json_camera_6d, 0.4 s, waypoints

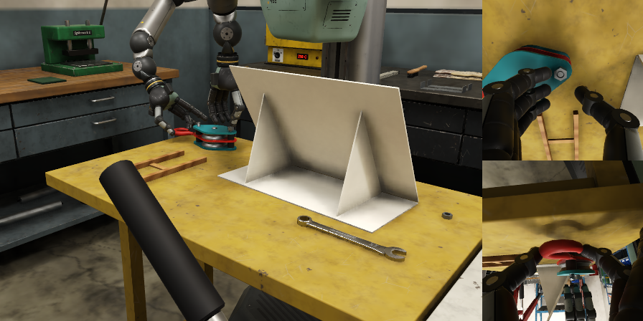R -188 -98 1440, 51 84 -20, 67 -24 71, 46, tips 0 -33 145, 23 93 137, 0 30 146, -23 94 136. L -38 -117 1316, -1 95 32, 65 25 -72, 29, tips 0 24 145, 23 -22 146, 0 -22 146, -23 -23 147. Base. Camera 1263, 0 -95 -32
{"right": {"position": [-0.188, -0.098, 1.440], "rotation": [-0.546, 0.490, 0.679, 0.666, -0.237, 0.707], "gripper": 0.046, "thumb": [0.000, -0.033, 0.145], "index": [0.023, 0.093, 0.137], "middle": [0.000, 0.030, 0.146], "ring": [-0.023, 0.094, 0.136]}, "left": {"position": [-0.038, -0.117, 1.316], "rotation": [0.762, -0.204, 0.615, 0.648, 0.251, -0.719], "gripper": 0.029, "thumb": [0.000, 0.024, 0.145], "index": [0.023, -0.022, 0.146], "middle": [0.000, -0.022, 0.146], "ring": [-0.023, -0.023, 0.147]}, "base": [0.000, 0.000, 0.000]}

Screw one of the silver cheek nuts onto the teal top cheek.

{"right": {"position": [-0.186, -0.094, 1.440], "rotation": [-0.546, 0.489, 0.680, 0.665, -0.239, 0.707], "gripper": 0.030, "thumb": [0.000, -0.017, 0.141], "index": [0.023, 0.087, 0.140], "middle": [0.000, 0.006, 0.139], "ring": [-0.023, 0.091, 0.139]}, "left": {"position": [-0.031, -0.112, 1.332], "rotation": [0.706, -0.225, 0.671, 0.708, 0.231, -0.667], "gripper": 0.028, "thumb": [0.000, 0.024, 0.145], "index": [0.023, -0.022, 0.146], "middle": [0.000, -0.022, 0.146], "ring": [-0.023, -0.023, 0.147]}, "base": [0.000, 0.000, 0.000]}
